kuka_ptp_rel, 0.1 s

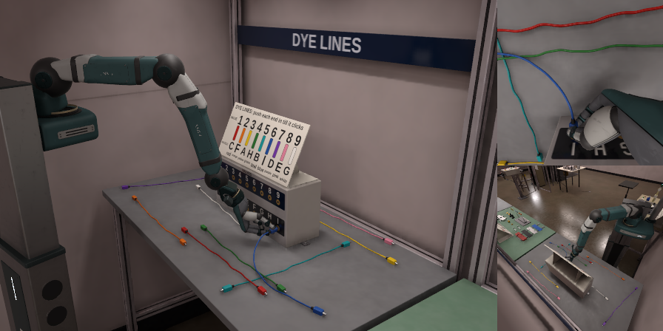R joints 50 81 84 -24 -165, 456 -503 57, 50 -83 -25, 2 30 -95, 0, tips 21 37 123, 16 59 126, 6 45 62. Torso joints 903. Base. Camera -562 -1334 737, 70 63 -34, 67 -74 -1

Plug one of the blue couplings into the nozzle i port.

PTP_REL {A1 -0.03, A2 0.05, A3 -0.26, A4 0.37, A5 -0.19}
